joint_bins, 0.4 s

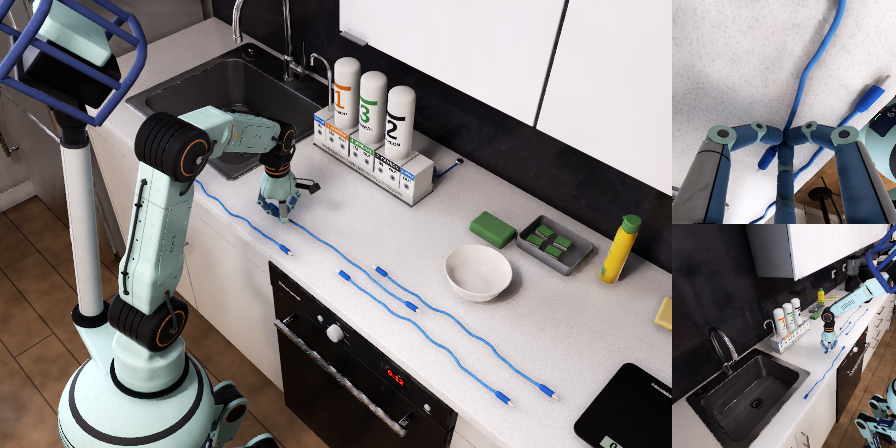R joints -23 5 111 -5 53 -164, 370 154 931, 0 1 -100, -99 -15 0, 3, tips 0 -10 134, 8 6 134, -6 6 132. Torso joints 160. Base. Camera -201 -886 2080, 41 58 -71, 81 -58 0

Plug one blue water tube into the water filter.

128 133 132 127 119 129 0 128 128 128 128 128 128 128 128 128 128 128 128 128
